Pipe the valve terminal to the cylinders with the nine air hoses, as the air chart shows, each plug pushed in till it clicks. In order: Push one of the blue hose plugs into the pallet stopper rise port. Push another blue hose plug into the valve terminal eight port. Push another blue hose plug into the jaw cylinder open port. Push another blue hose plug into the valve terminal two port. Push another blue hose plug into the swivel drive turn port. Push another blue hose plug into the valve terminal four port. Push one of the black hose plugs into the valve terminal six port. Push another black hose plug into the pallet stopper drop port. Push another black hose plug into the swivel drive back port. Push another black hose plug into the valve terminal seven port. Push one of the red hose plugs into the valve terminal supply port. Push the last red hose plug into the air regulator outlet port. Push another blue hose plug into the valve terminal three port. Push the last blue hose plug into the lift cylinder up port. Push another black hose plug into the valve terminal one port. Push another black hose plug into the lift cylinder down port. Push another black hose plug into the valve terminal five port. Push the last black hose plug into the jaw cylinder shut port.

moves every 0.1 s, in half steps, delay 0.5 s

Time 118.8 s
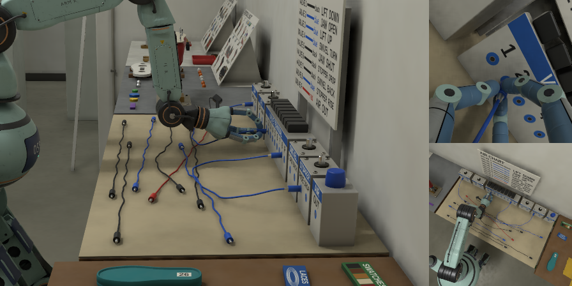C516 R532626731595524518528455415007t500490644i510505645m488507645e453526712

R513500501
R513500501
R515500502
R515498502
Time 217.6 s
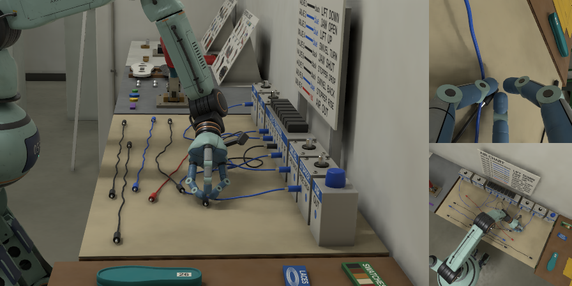C516 R498631621501556417414459471009t500487647i511506647m490506647e454521679

Rm499499500
hold
Rm498498500
hold
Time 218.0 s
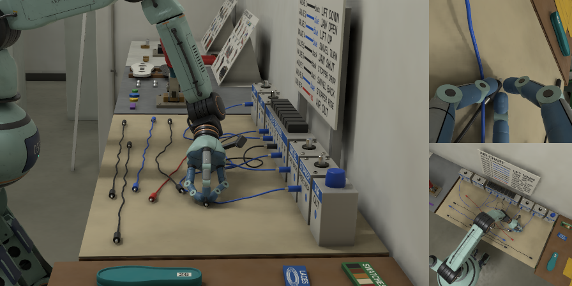C516 R497633621501556417414459471009t500487647i511506647m490507647e455522679

R497504493
R496504488
R495504482
R495504478t500499501m498498501
R494504472
R493504470m498497501
R493504470
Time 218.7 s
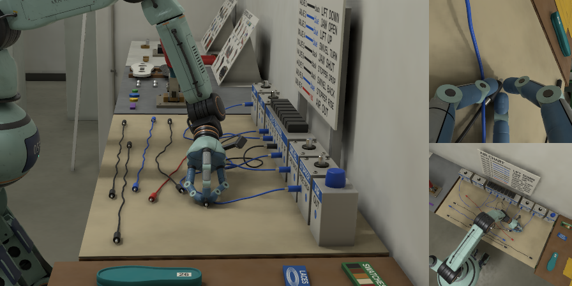C516 R497633621501556417413459471008t500488646i511506647m490507646e455522679

R491504469m498497500
R492504467m498497500
R494504468t500501500
R495504473
